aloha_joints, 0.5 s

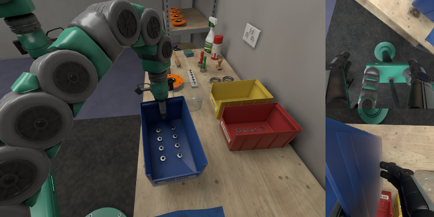R joints 1 15 -12 6 11 38 -44, 655 -47 1080, -8 -14 -99, 45 88 -16, 0, tips 0 -7 145, 12 7 146, -12 7 146. L joints -13 0 0 17 0 37 99, 417 130 1251, 0 0 -100, -6 -100 0, 126, tips 0 75 145, 12 -74 147, -12 -74 147. Camera 458 -369 1484, 38 61 -70, 81 -59 -8
[-0.222, 0.003, -0.002, 0.293, 0.004, 0.654, 1.735, 1.00, 0.000, 0.075, 0.145, 0.012, -0.074, 0.147, -0.012, -0.074, 0.147, 0.025, 0.260, -0.207, 0.102, 0.187, 0.671, -0.763, 0.00, 0.000, -0.007, 0.145, 0.012, 0.007, 0.146, -0.012, 0.007, 0.146]

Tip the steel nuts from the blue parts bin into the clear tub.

[-0.222, 0.003, -0.002, 0.293, 0.004, 0.654, 1.735, 1.00, 0.000, 0.075, 0.145, 0.012, -0.074, 0.147, -0.012, -0.074, 0.147, 0.025, 0.267, -0.206, 0.090, 0.179, 0.683, -0.749, 0.00, 0.000, 0.023, 0.123, 0.012, -0.017, 0.132, -0.012, -0.017, 0.132]
